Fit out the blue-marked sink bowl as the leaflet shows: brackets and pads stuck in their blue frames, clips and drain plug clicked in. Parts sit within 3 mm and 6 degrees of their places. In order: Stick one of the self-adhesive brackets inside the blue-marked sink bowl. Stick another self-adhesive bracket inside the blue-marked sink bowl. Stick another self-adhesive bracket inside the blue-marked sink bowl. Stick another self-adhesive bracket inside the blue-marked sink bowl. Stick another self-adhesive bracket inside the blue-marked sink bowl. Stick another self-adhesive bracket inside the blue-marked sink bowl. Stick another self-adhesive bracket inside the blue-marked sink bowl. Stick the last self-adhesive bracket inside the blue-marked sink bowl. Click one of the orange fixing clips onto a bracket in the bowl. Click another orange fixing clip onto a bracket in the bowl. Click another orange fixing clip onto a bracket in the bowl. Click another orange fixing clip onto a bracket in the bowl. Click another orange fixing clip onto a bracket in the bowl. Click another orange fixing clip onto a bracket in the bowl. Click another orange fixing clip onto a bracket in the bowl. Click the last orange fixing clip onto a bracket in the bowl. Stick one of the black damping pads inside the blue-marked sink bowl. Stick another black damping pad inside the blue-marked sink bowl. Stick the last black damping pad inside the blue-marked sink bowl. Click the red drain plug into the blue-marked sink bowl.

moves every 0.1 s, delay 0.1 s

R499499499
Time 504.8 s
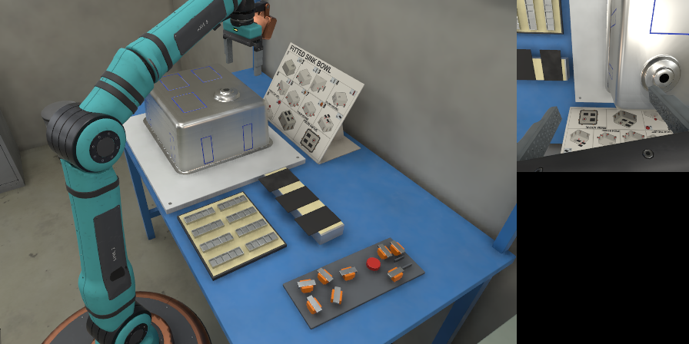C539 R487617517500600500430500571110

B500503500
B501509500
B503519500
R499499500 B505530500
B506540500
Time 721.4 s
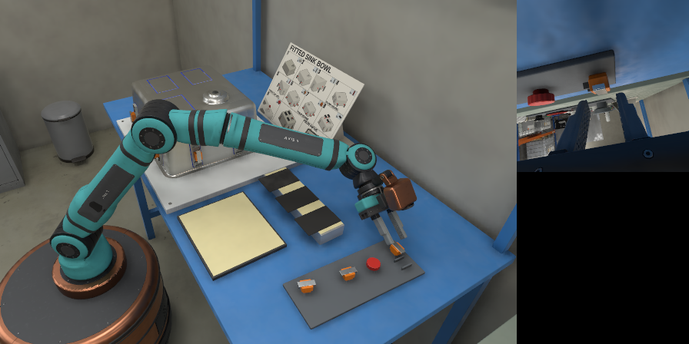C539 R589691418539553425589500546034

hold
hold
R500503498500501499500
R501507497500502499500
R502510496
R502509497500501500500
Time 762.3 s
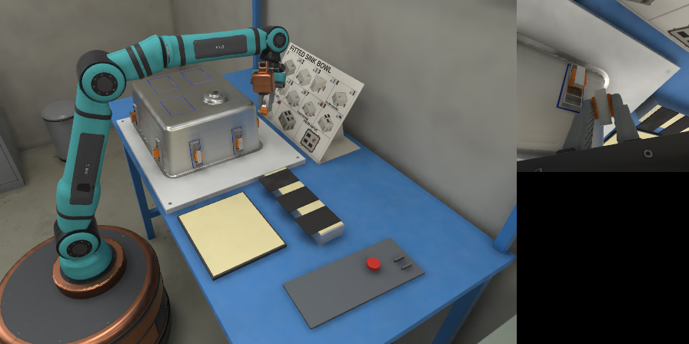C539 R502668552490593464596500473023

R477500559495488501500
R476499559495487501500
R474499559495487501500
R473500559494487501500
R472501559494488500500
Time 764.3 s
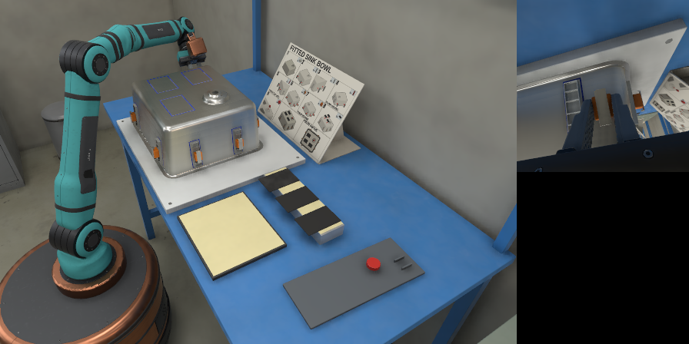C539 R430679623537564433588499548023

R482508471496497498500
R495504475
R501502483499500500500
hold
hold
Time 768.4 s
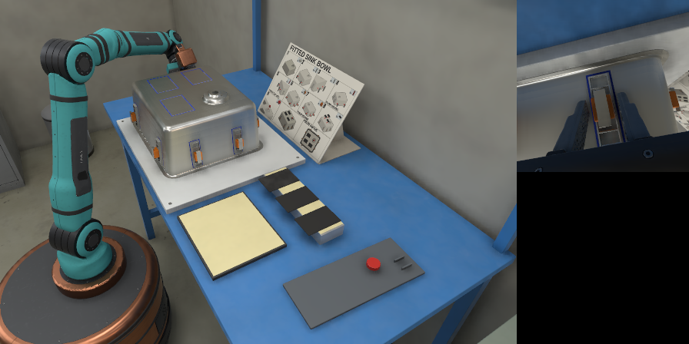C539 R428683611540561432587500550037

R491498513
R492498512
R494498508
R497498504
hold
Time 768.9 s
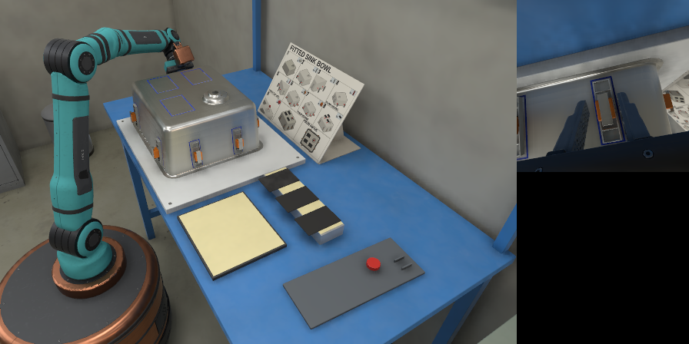C539 R425683617540561432586500550037

hold
hold
R499493502500499500540
R500485507501499500540
R504471513503497501540
R511460515505495502526
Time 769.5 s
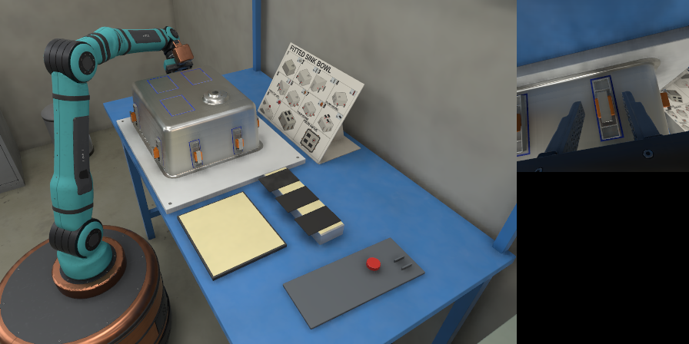C539 R425679619540562433586500551077

R521450511507493504500
R529446505508491505500
R537447496509489507500
R541451489510488507500
R545458478510488508500
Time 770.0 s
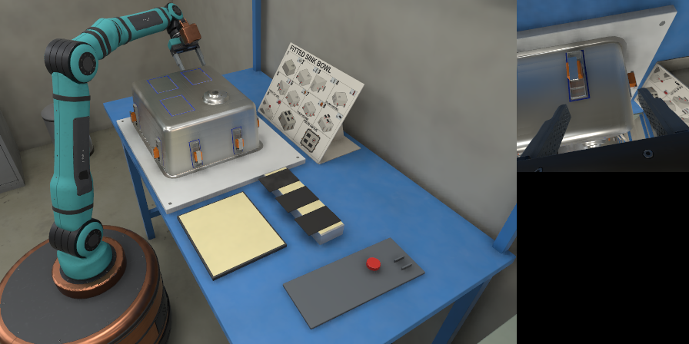C539 R438657621542573447578500563085

R546464470510488508500
R545472461510487509500
R544479456510487509500
R543486452509488509500
R542492450508489509500
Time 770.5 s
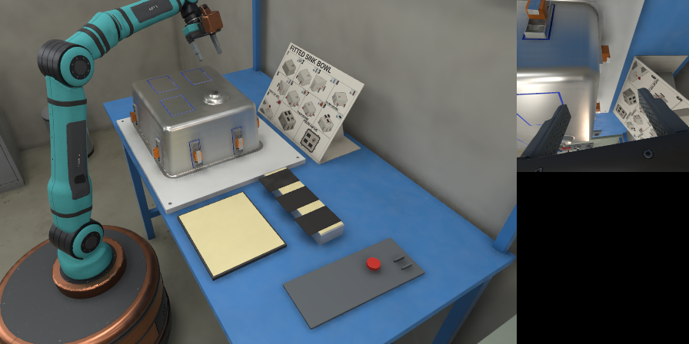C539 R458645605539586467564501576085

R540496449508489509500
R537498448507489509500
R534500446507489508500
R532502444506489508500
R531503443505489508500
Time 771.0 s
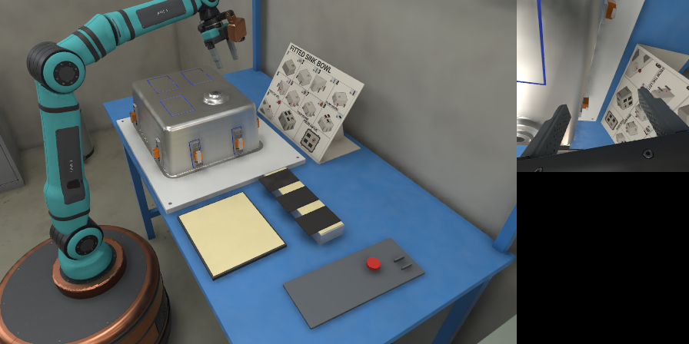C539 R474645585531593481552500585085

R530502443505489509500
R529502442504488509500
R527503441504488509500
R524503440503487508500
R522503440503487508500
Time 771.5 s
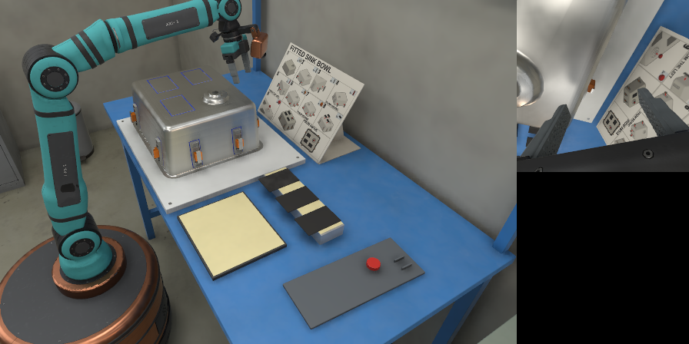C539 R487647559520598493535500594085

R520502438502486508500
R519502437502485508500
R517503436501483507500
R515504435500482506500
R513507435500481506500
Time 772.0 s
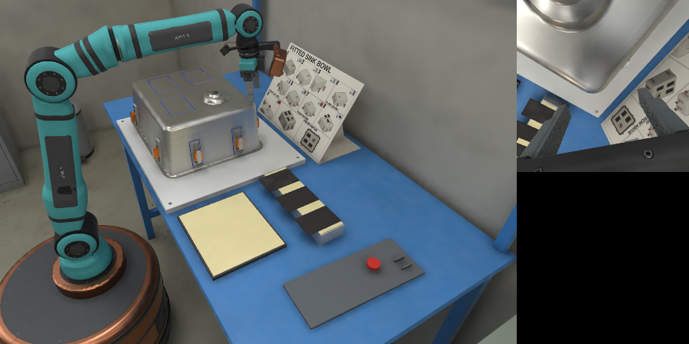C539 R496648531508600500512499599085

R513511436499480505500
R513517438499479504500
R514523441499479503500
R516530445499480502500
R517536448499481501500
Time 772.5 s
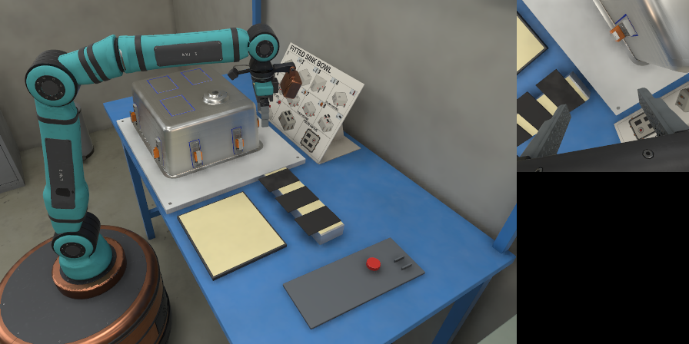C539 R503656503501600501480499598085

R516543452499482500500
R514546455499483500500
R512549463499485500500
R510548471499488500500
R506542481500492499500
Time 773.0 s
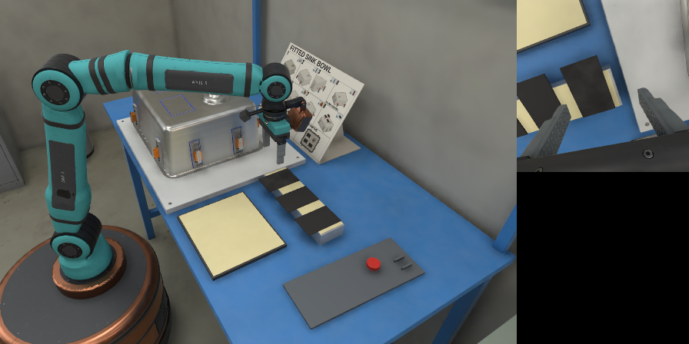C539 R511679482499600500454499589085

R503535488500495499500
R501524494
R500516498
R500507500
hold
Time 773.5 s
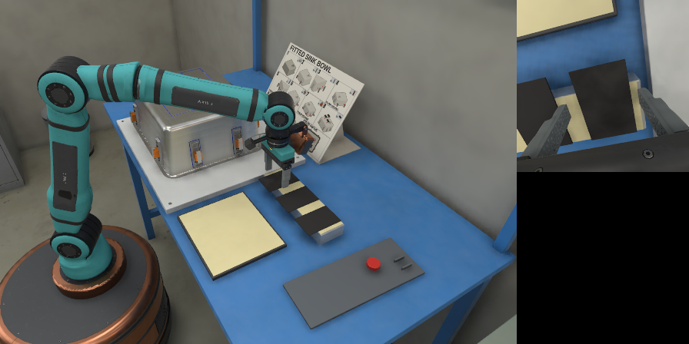C539 R512690479500600500450500586085

hold
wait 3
R498498501
R497498502
hold
hold
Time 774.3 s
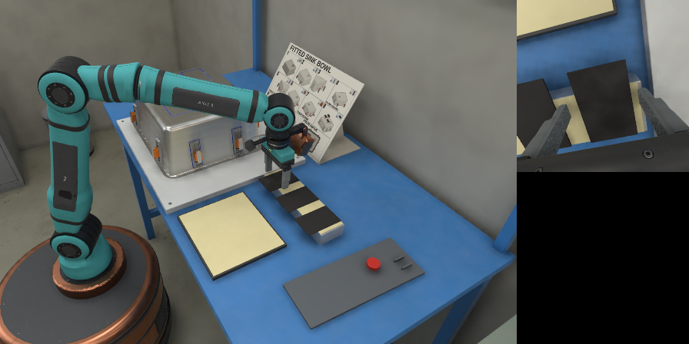C539 R512690479500600500450500587085

hold
R500501500
R500503500
R500504500
R500504500
R499503500
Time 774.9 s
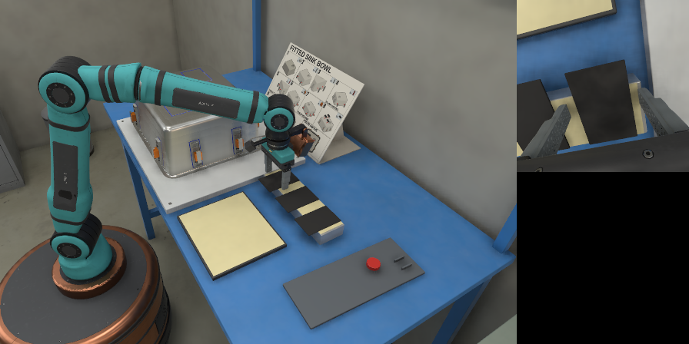C539 R512691479500600500450500587085

R499503501
hold
hold
hold
R499499500500500500460
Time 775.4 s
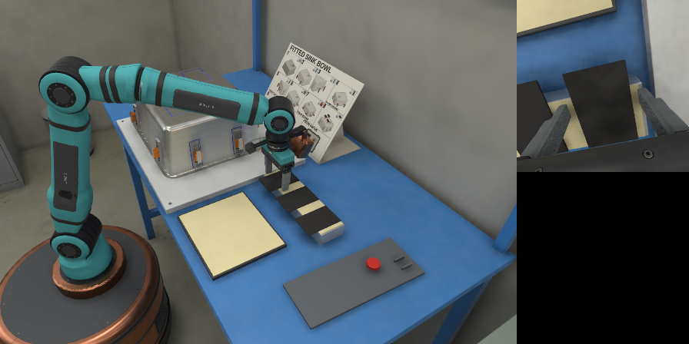C539 R513693480500600500450500587085

R499499500500500500460
R499499500500500500460
R499499500500500500490
R499497500500500500490
R499493500500500500490
R499488500
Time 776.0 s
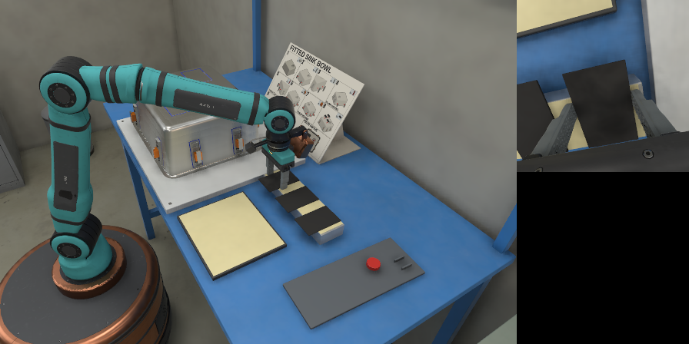C539 R513692480500600500450500587069

R498483500
R498483500
R499485500
R499489500
hold
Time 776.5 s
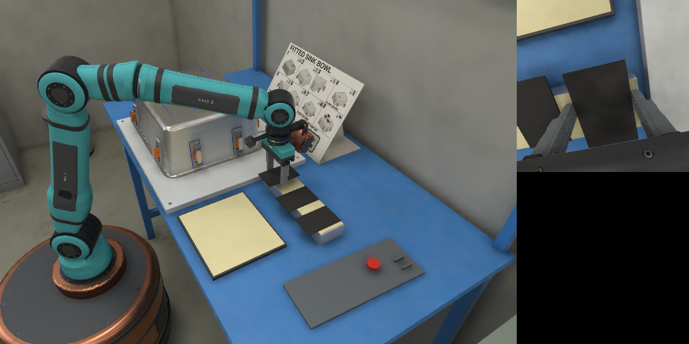C539 R513687480500600500450500587069

hold
hold
hold
R498491500500499500500
R497481501500498500500
R490469505500493499500
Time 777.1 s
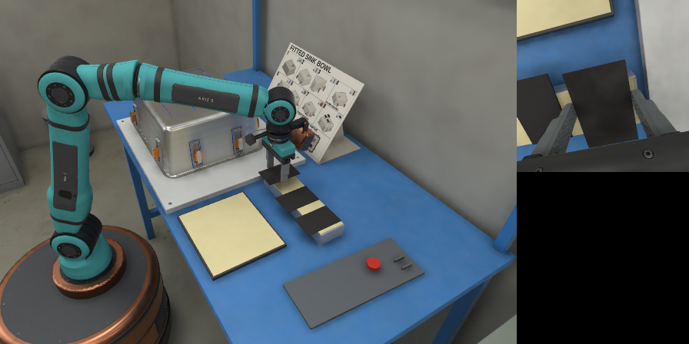C539 R512684480500600500449500586069

R482463510500488499500
R472461515501483499500
R467462518501480499500
R464465519501478500500
R463467519501477500500
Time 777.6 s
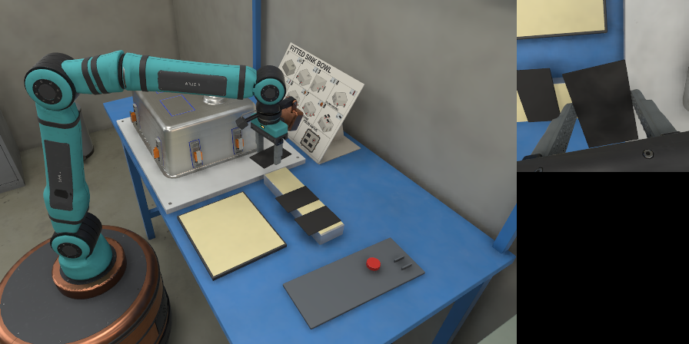C539 R503669485501600501432500573069

R461468520501477500500
R460468522501477500500
R458468523500477500500
R458469523500477500500
R456473524501477500500
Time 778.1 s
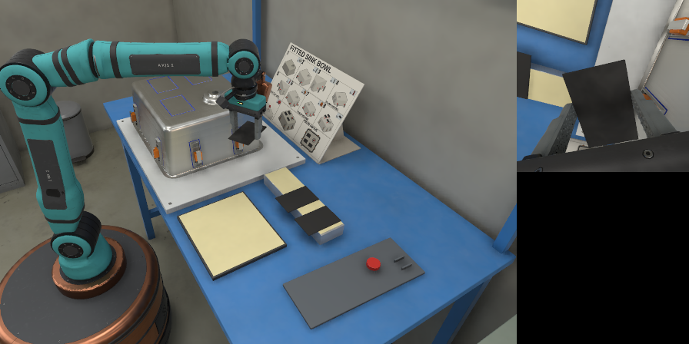C539 R486655495501600501410500544069

R455477525501477500500
R453480527501477500500
R454483527500477500500
R454485528500477501500
R454488528500477501500
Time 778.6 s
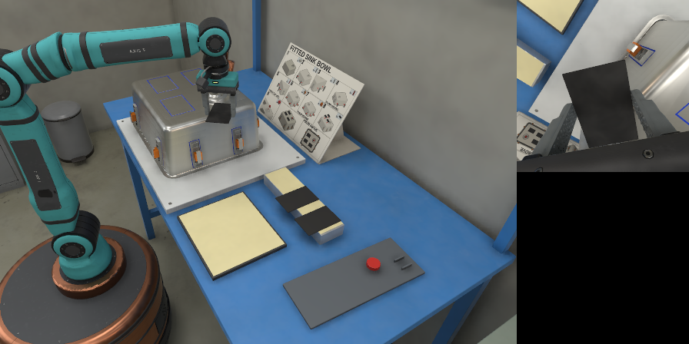C539 R466646506501600502400501509069

R454490529500477501500
R454491529500477500500
R456492529500477500500
R458495528500477500500
R461501526499478500500
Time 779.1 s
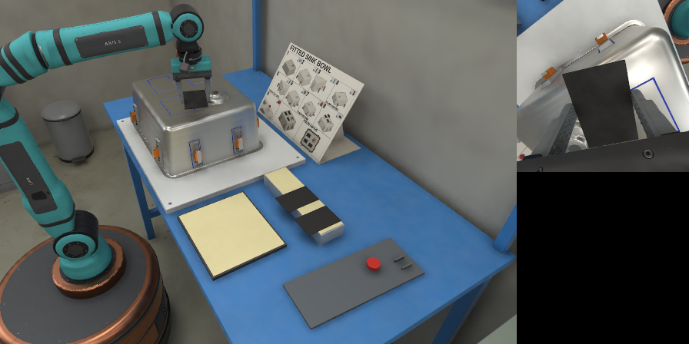C539 R444642520500600501405501469069

R464508524499481500500
R472518518499486500500
R482524512500491500500
R491523506500495500500
R496516502
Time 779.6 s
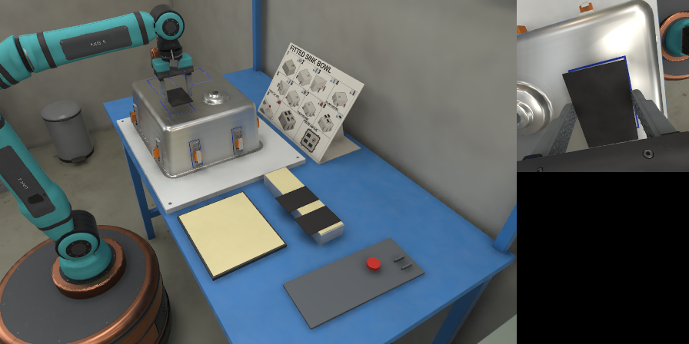C539 R433650528501600500413500450069

hold
R499501499
hold
R499499500
hold
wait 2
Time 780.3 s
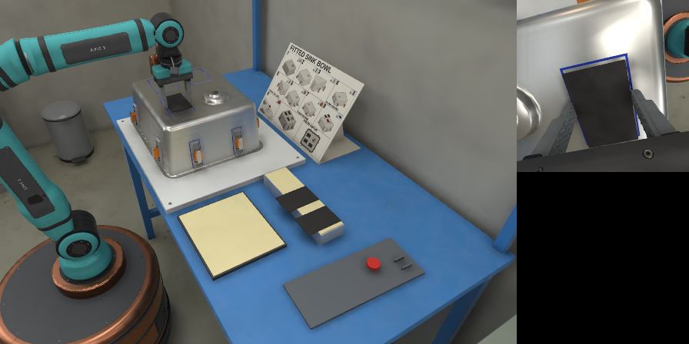C539 R433652528501600500414500450069

R499499499
R500500498
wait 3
R498501501500500500506
R497503501
R498505501
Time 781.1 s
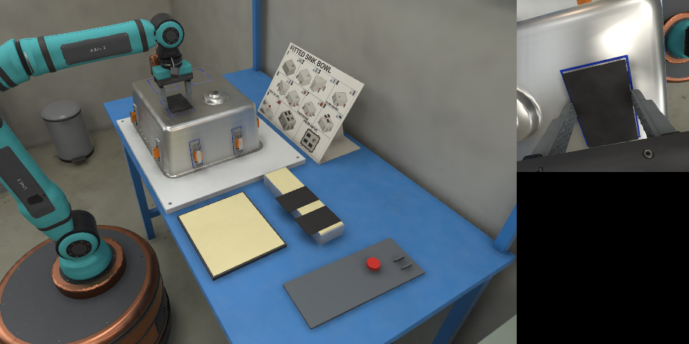C539 R433653528500600500414500450069

R498505500
R499504500
hold
R500500500501500500500
hold
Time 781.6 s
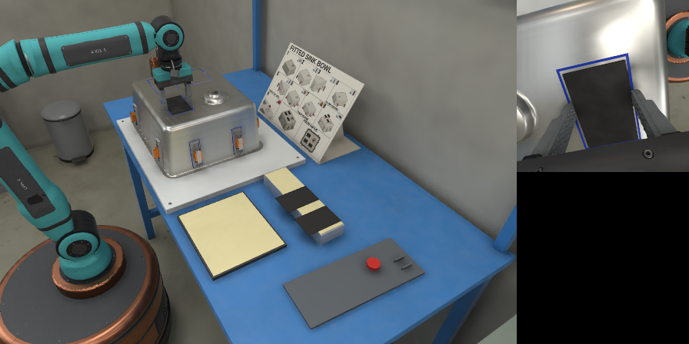C539 R433654528500600500414500450069

hold
R499500499500500500514
R499500499500500500510
hold
hold
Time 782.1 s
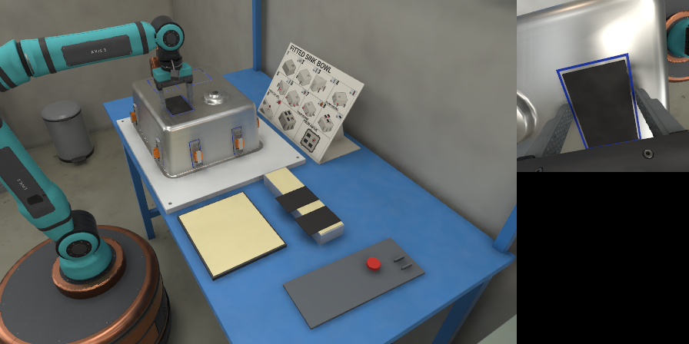C539 R433654528500600500414500450079

hold
R499498499
R499496499
R499494500
R498493502500500500496
R496495504
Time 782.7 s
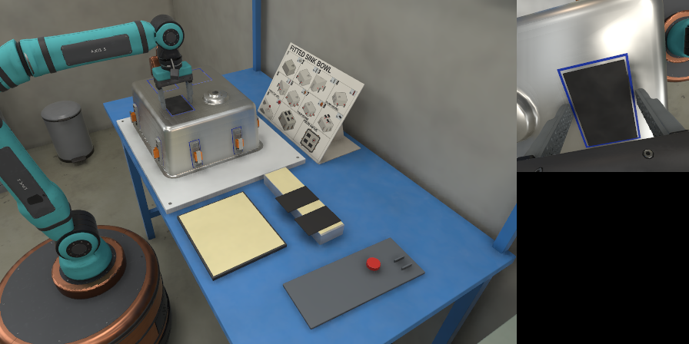C539 R432653529500600500414500450075

R495497505500500500496
hold
R498499501500500500496
R499501500
R499503500500500500496
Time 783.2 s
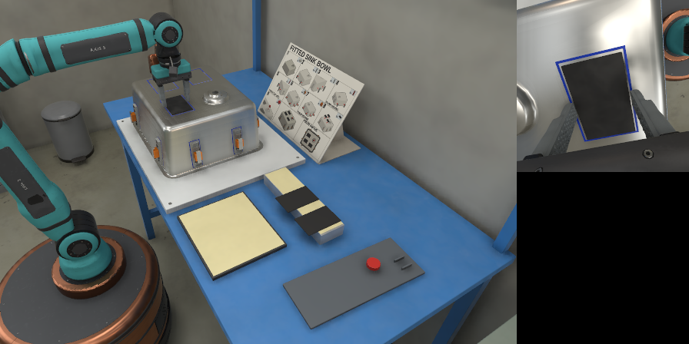C539 R431652530500600500414500450068

R499505500
R499505499500500500496
R499504499
R499504499500500500496
hold
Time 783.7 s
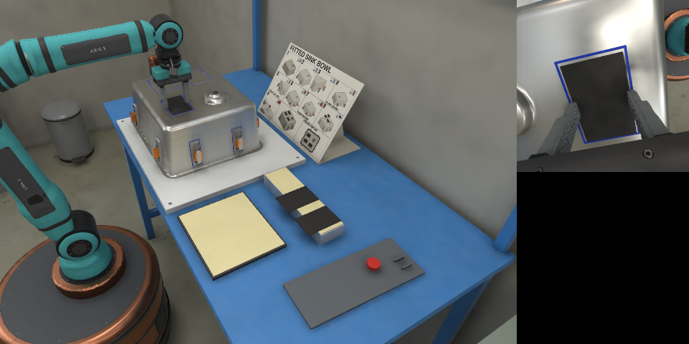C539 R431653530500600500414500450057

R499505499500500500496
hold
R500505500500500500496
hold
R500505500500500500496
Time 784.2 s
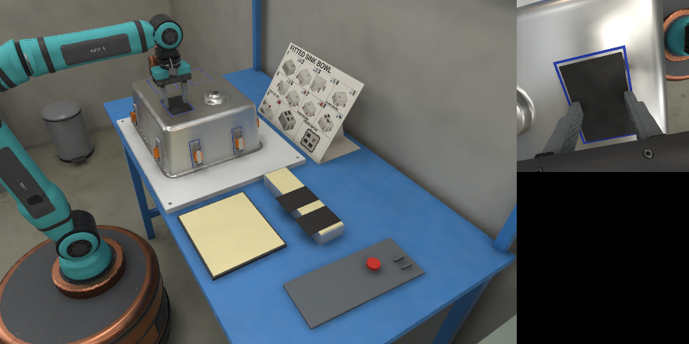C539 R431653530500600500414500450051

R500502500
R500498500
R500491500500500500496
R499482499500500500496
R499477498
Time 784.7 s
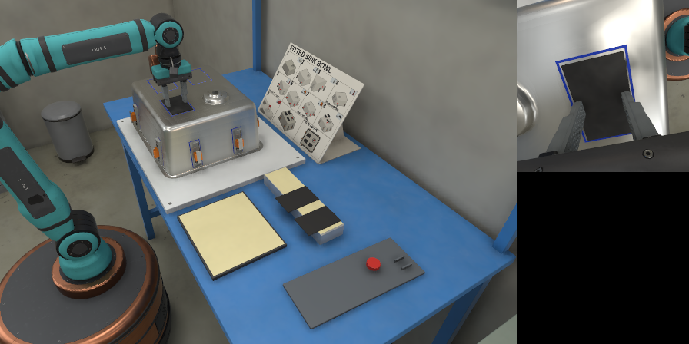C539 R432651530500600500414500450045

R499477499
R499484499
hold
R499497499
hold
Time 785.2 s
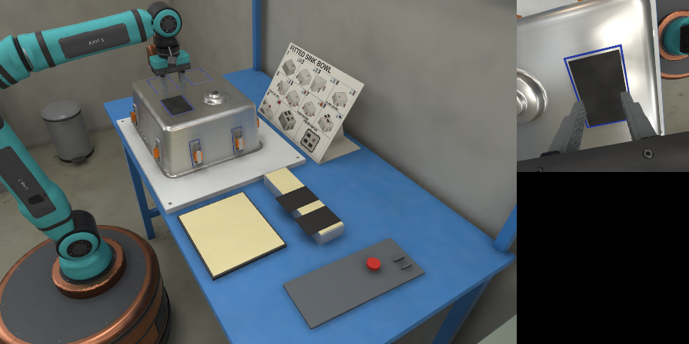C539 R432645530500600500414500450045

hold
R500492499500500500540
R503484497500501500500
R512478491500506500500
R522480483500511500500
R533492474500517500500
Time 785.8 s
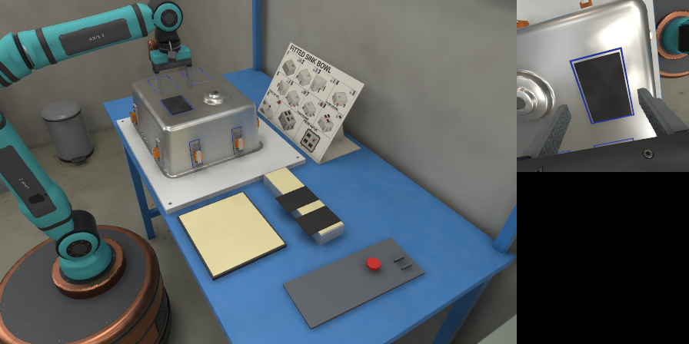C539 R437638526500600500410500457085

R540504468500520500500
R544514464500521499500
R545518463500522499500
R545519463499522499500
R545520464499522500500
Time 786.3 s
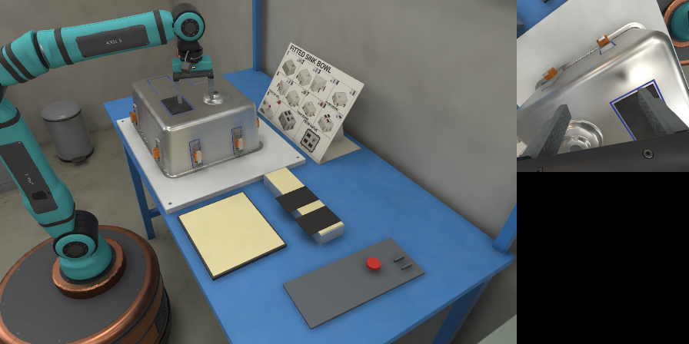C539 R455644512500600501401500486085

R544520465499522500500
R544521465500522499500
R543520464500522499500
R544520464499522499500
R545520464499522500500
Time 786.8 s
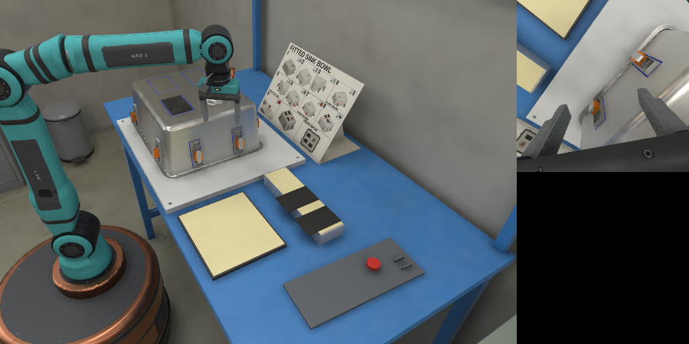C539 R477654495499600501403499523085

R545522464499522499500
R545522464499521499500
R544522464499522499500
R544522464499522500500
R543522464500522499500
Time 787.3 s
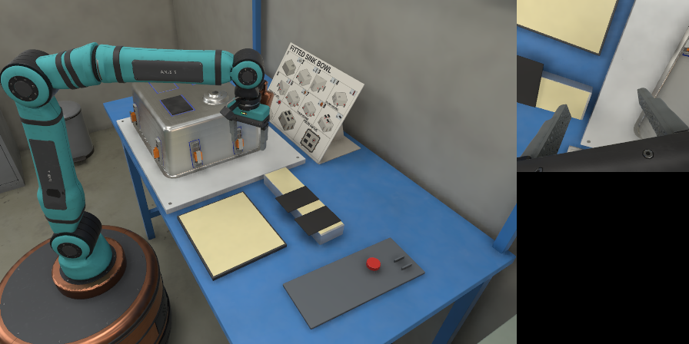C539 R495663481499600500414499552085

R543521465500521499500
R543520466500521499500
R544521466499522500500
R543524467499522500500
R537529471499519499500
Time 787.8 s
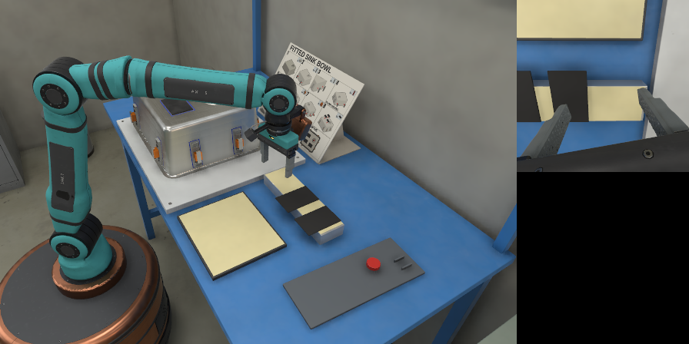C539 R517675464499600501439499579085

R529533477499515499500
R518533485499510499500
R511531491500506499500
R504523496
R501514498
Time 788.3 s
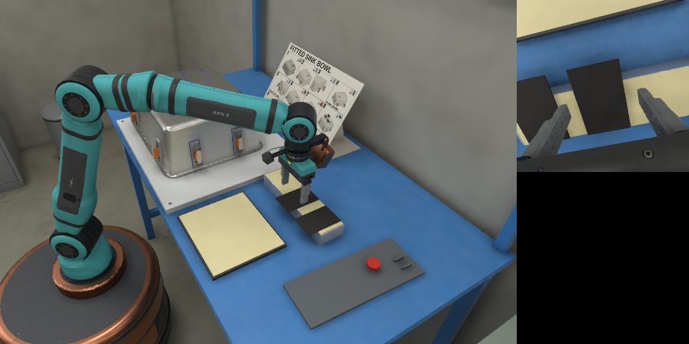C539 R525689458500600501450500586085

R499506499
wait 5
R499498501
hold
hold
hold
R499501499
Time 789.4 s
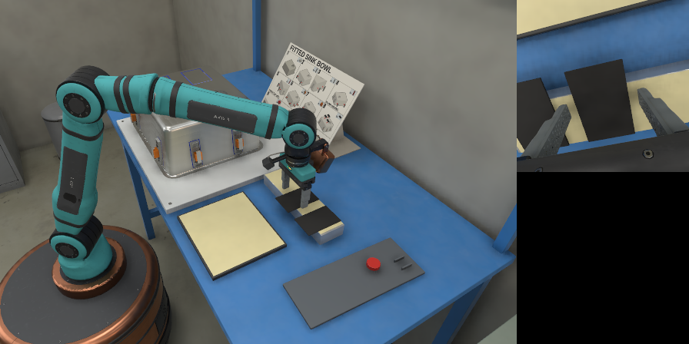C539 R525690458500600500450500586085

R499503499
R499504499
R499504499
R499503500
R499503500
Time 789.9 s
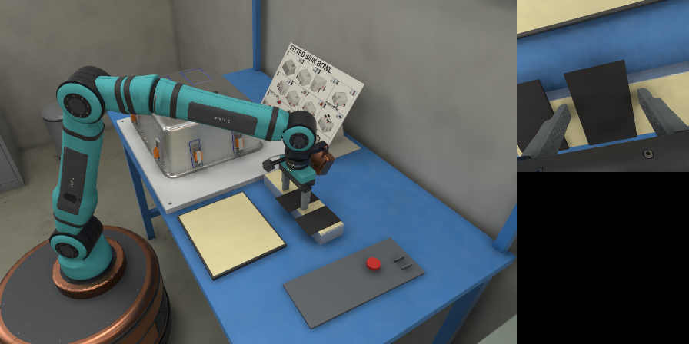C539 R525692458500600500450500586085

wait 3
R499498500500500500460
R499498500500500500460
R499499500500500500460
hold
hold
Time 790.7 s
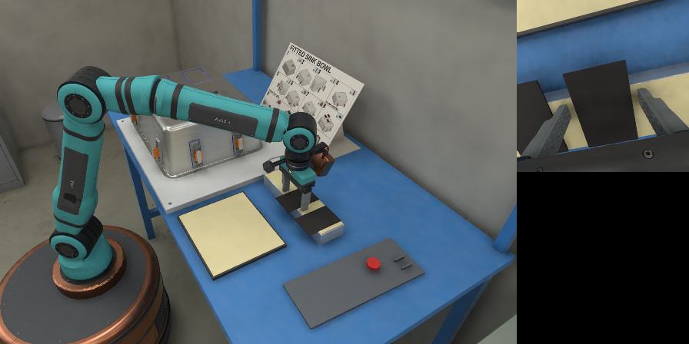C539 R525693458500600500450500586073

R498498500500500500460
R498498500500500500490
R499498500500500500490
R499496500500500500490
R499493500
R499488500
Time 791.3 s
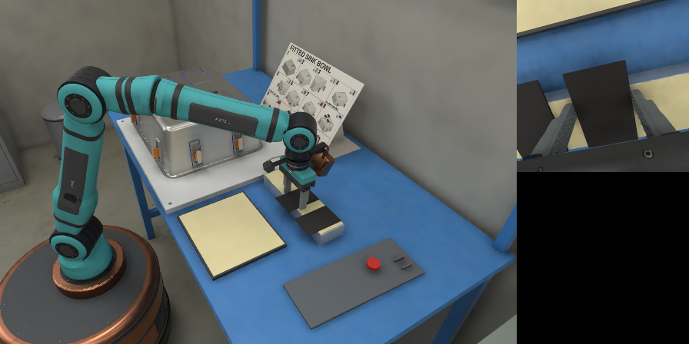C539 R525692458500600500450500586069

R499484500
R499484500
R498485500
R498490500
hold
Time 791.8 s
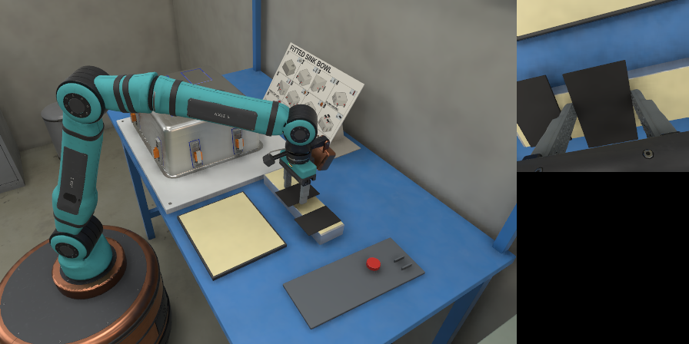C539 R525686458500600500450500586069

R499497500
hold
hold
R497491501
R494483504
R486473511501497499500
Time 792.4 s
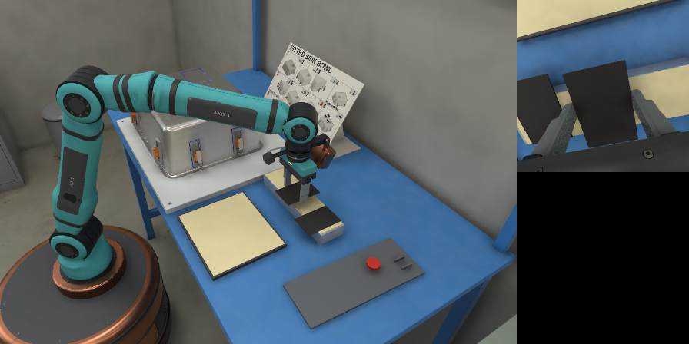C539 R525684458500600500450500586069

R476469518501494498500
R464468528502490496500
R455470535503488496500
R451473538504486496500
R451474538504485496500
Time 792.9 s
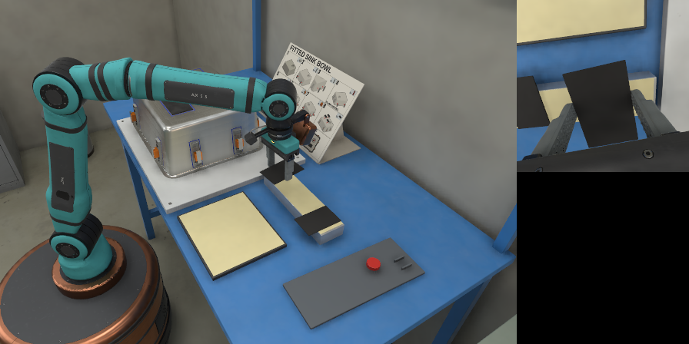C539 R507670472505600504436500577069

R452475540505484496500
R452473541505483496500
R452472542506482496500
R453470540505481496500
R453470540506480497500
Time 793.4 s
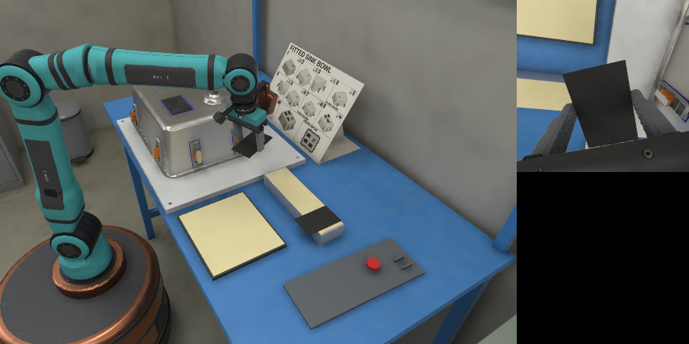C539 R488660488509599512419500559069

R453471539505479497500
R452474540505478498500
R452476541504478499500
R451479542503478500500
R451482543502478500500
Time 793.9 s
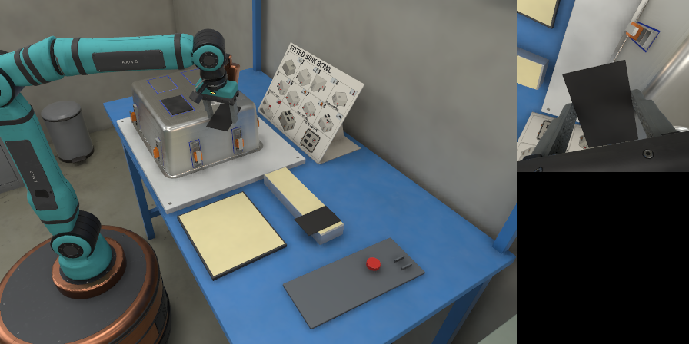C539 R468649506507598521404501529069

R450487543501478501500
R451490544500479501500
R451493545498479501500
R452493545497480500500
R452495546496480500500
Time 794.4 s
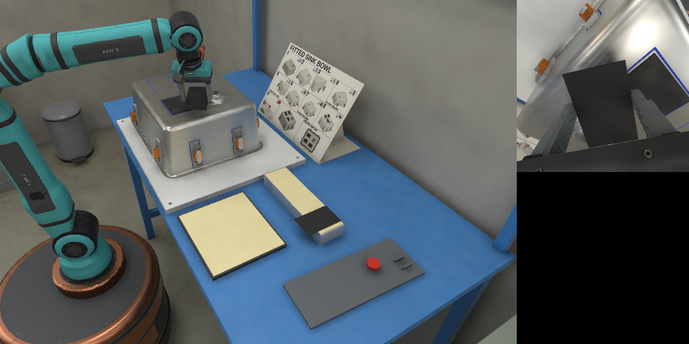C539 R444644528500598519400501494069

R453496547496481500500
R456496549495481500500
R457495550494482500500
R459494551493483499500
R461495550493483498500
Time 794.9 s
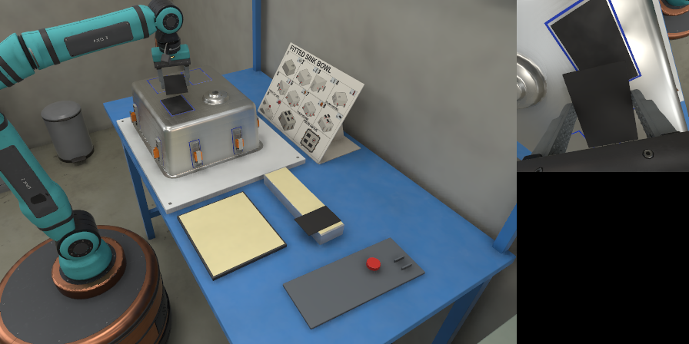C539 R425643550497600508406500466069

R465500548493484498500
R470507543494486498500
R478516534496490498500
R486521523498494499500
R493520512499497499500
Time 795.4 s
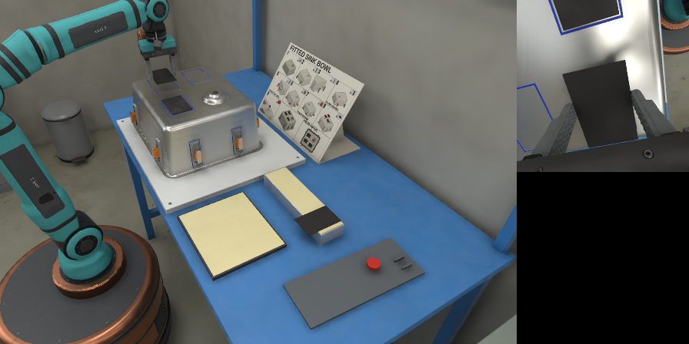C539 R414648565500600500413500450069

R496515505
R498507501
hold
hold
hold
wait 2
